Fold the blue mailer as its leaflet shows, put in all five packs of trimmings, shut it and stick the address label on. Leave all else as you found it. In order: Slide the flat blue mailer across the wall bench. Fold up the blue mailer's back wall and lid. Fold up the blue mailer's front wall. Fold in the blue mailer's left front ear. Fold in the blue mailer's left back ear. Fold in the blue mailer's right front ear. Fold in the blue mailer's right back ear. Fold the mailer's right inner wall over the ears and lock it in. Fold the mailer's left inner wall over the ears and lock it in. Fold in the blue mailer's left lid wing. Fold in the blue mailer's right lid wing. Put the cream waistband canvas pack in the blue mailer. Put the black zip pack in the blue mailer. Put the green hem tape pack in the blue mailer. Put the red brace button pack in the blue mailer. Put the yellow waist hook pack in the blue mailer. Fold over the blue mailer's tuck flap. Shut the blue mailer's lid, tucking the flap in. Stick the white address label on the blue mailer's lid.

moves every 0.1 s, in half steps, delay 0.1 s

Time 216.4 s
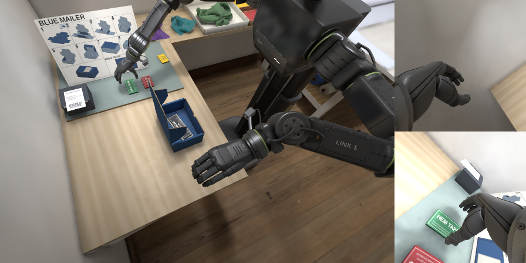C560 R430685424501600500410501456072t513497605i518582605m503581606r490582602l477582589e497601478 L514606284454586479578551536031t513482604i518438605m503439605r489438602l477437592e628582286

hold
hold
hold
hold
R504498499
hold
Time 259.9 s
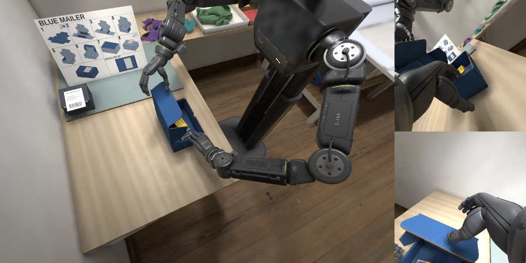C560 R477633364517586453410493456058t513504605i518574606m503574606r489574602l477576591e497608470 L521685337480593531547537420066t512500605i518421605m503421605r490421602l477420590e601616291

R514548511503500495500t500501500i500499500m500499500r500499500l500499500
R532558522503500495500t500505500i500498500
R551556531t500501500i500500499r500500499l500501500
R563552536t499499500i500501500r500501500
R567552536500500500500t499496500i500502500m500502500r500502500
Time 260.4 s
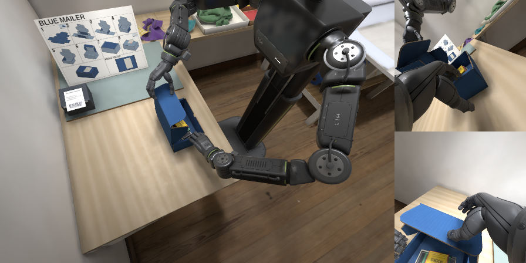C560 R483643368519587454410496456054t514507605i518573605m503574606r489574602l477576591e499612473 L521685337480593531547537420066t512500605i518421605m503421605r490421602l477420590e601616291

R562558534497500505500t498492500i500504501m500504500r500504500l500503499
R557568529496500507500t498495500i500501500m500502500r500501500l500501500e529540533
R549576523493500512500t498492499i500505500m500505500r500504500l500504498e532544530 Lm500509501
R542578521492500515500t499499500i500500499m500498500r500498500l499500500
R530578516488500522500t500504500i500497500m500497500r500497500l499501500
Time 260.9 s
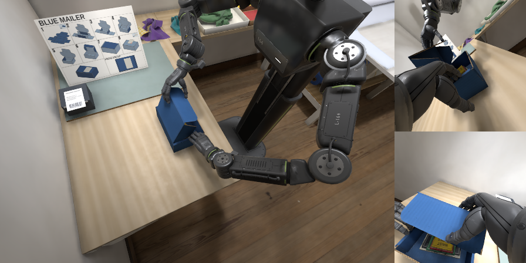C560 R495656373514586451410490457068t513498604i518578606m503578606r489579602l477580590e505620480 L521685337480593531547537420066t512500605i518421605m503421605r490421602l477420590e601616291

R516576512485500527500
R508558506488500522500m500501500r500501500
Rt499504501m500499500r500499500
R500516500497500505500t499508501i500497500m500497500r500498500
hold
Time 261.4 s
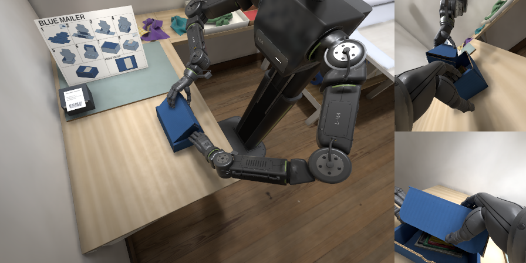C560 R498667375502584445413474458064t514499605i518574606m503577606r490578602l476580590e513630484 L521685337480593531548537420066t512500605i518421605m503421605r490421602l477420590e600616292

hold
Ri500497500m500496499r500497500
hold
Rt499507500r500497501
Rm500497500
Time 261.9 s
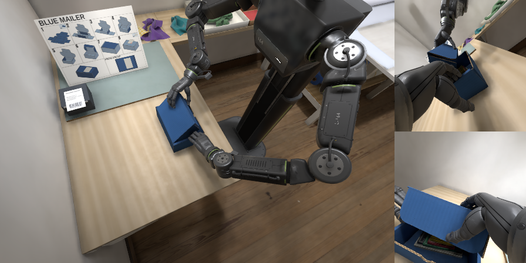C560 R498667375501584445413474458059t513501605i518572605m503575605r490576602l476580590e513630484 L521685337480593531547537420066t512500605i518421605m503421605r490421602l477420590e600616292

hold
Rt499507500i500497500m500496500
R498504501500500500500
R504518501492500515500
R512534505484500532500
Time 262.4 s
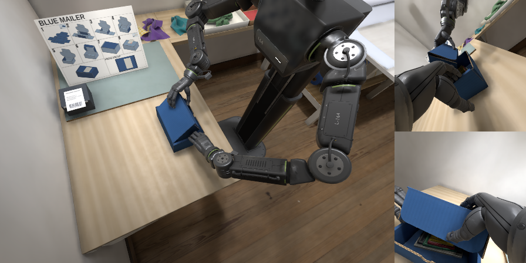C560 R498667375501583445413473458056t513503605i518571605m504574605r490576602l476580590e513630484 L521685337480593531547537420066t512500605i518421605m503421605r490421602l477420590e600616292

R524552510480500539500e564560518
R529564514482500537500i500498500
R534552515494500521500t500502500i500499500m500499500r500499500
R536532514507502502500t500499500i500501500m500501500r500501500 Lm501508502
R537512512517506489500i500502500m500501500l500501500
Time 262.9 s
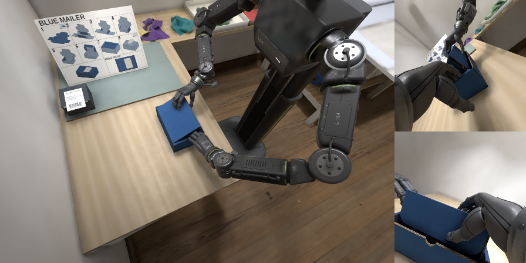C560 R503676377483576437422451462056t513503605i518570605m504574605r490577602l476580590e524640488 L521685337480593531548537420066t512500605i518421605m503421605r490421602l477420590e600616292

R539504513523506480500m500499500 L502514501
R536506510528508483500t500499500i500501500m500499500r500498500l500501499 L508502493
R531514507533508486500t500497500i500502500m500499500r500500501l500503499 L514486483
R528520502536508489500t500491500i500511500m500507500r500504500l500507497 L518474470m500510501
R527522500536508489500t500491500i500513500m499510500r500510500l500507497 L520466463m500503499
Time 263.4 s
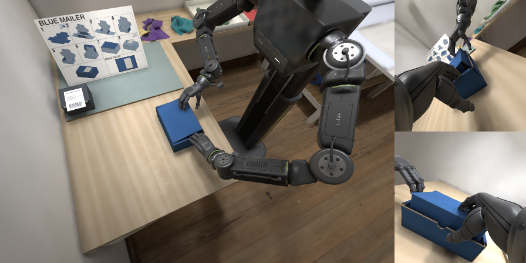C560 R510679380488588453415467459062t513501605i518573606m504578605r490580603l476582589e523641486 L522684335481593530548536420064t512500605i518421605m504427607r490421602l477420590e601615291

R525520501531506493500t500495500m499510500r500510499l500503498e489510457 L518472470m500495499
R520520503524504497500m499506500r500507499l501500500e494508464 Lm500493499
R513520502519504501500r500502499l500498501e496508472
R511520503517504501500m500498501r500498500
Rm500496501r500496501
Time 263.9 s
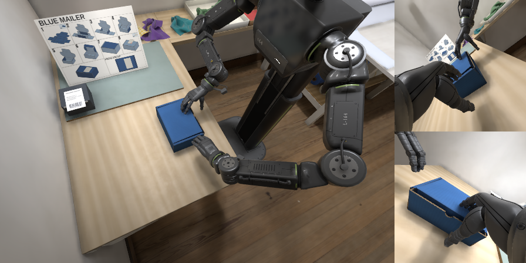C560 R514683380489595472413478457081t513494605i518585605m503592604r490591601l477585587e522643478 L524680330482594529548535419066t512500605i518421605m504422606r490421602l477420590e605611289

R507508502m500494501r500495501
Rm500493501
Rm500493501
Rm500492501
Rm500492501
Rm500491501
Rm500491501
Rm500490501
hold
R500486506m500490501
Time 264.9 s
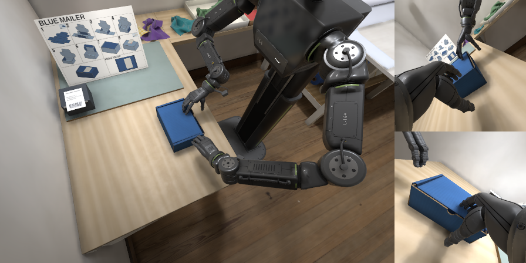C560 R515684380489596475412479457080t513494605i518585605m503588605r490586602l476585587e522644476 L524680330482594529548534419066t512500605i518421605m504422606r490421602l477420590e605611289

R494454514
R472434519499502504500t500501500i499499500m500498500r500498500 L506492492499490498500
R432438518498508515500t500506501i499496501m500502500l500499501 L519476471499468496500
R398456516497514526500t500501500i500499500m500501500r500499500l500502499e474470512 L531462451498450494500
R379472513496516535500r500496500l500499501e476472509 L536456439498438492500
